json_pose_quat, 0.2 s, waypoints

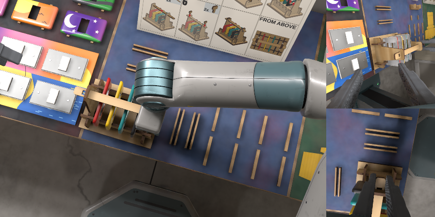R 433 61 146, 0 -1 -100, -100 2 0, 19. L 452 406 210, -1 -72 -69, -1 -69 72, 70. Base. Camera 269 17 1001, 21 4 -98, 27 -96 2
{"right": {"position": [0.433, 0.061, 0.146], "rotation": [0.002, 0.700, -0.715, 0.003], "gripper": 0.019}, "left": {"position": [0.452, 0.406, 0.210], "rotation": [0.391, 0.920, -0.008, -0.004], "gripper": 0.070}, "base": [0.000, 0.000, 0.000]}

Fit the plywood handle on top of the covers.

{"right": {"position": [0.433, 0.057, 0.146], "rotation": [0.001, 0.700, -0.714, 0.002], "gripper": 0.000}, "left": {"position": [0.451, 0.406, 0.210], "rotation": [0.387, 0.922, -0.010, -0.003]}}
